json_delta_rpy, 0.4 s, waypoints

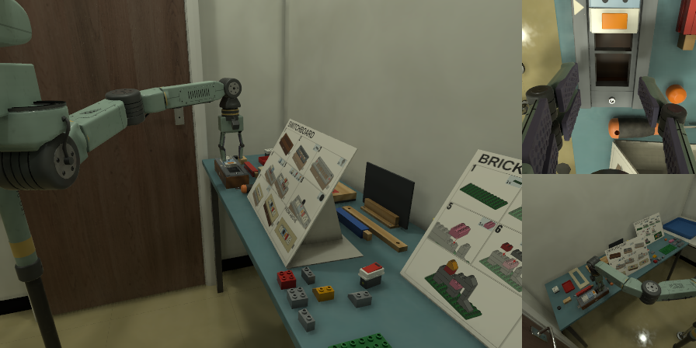R 697 465 872, 0 1 -100, 100 2 1, 54. Base. Camera 463 -674 1184, 28 91 -32, 96 -29 -1

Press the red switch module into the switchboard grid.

{"arm": {"position": {"x": -17.2, "y": -149.5, "z": 1.5}, "rotation": {"roll": -0.4, "pitch": 0.1, "yaw": 1.7}}}
